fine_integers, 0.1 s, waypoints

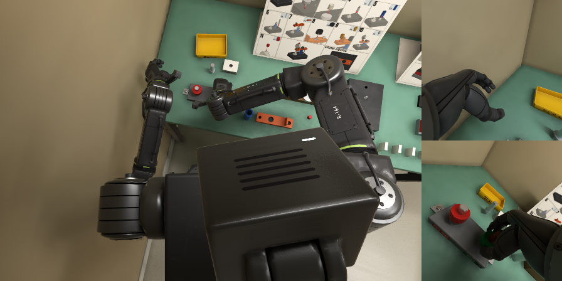R 435 29 55, 0 0 -100, 99 -14 0, 32, tips 13 15 104, 20 60 105, 5 61 105, -9 34 56, -18 33 50. L 493 201 145, 44 -38 -82, -66 -75 0, 44, tips 13 -11 104, 20 -68 105, 5 -67 105, -8 -34 55, -18 -33 51. Base. Camera 119 62 1004, 15 0 -99, -2 -100 0
43468,2857,5484,-23678,-20625,-47,3223,1303,1531,10442,2001,5969,10535,502,6059,10526,-870,3390,5564,-1819,3313,4971,49311,20138,14481,26271,-9880,8379,4387,1269,-1114,10431,1960,-6783,10503,536,-6738,10476,-820,-3375,5528,-1782,-3267,5059,0,0,0

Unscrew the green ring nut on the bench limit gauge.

43509,2872,5441,-15406,-27394,-37,1139,1761,5878,8478,1772,3835,9787,399,4032,9635,-871,3390,5265,-1746,3313,4732,49297,20088,14498,26169,-9931,8480,4398,1280,-1060,10427,1958,-6800,10504,534,-6754,10480,-822,-3377,5506,-1760,-3269,5070,86,58,-10
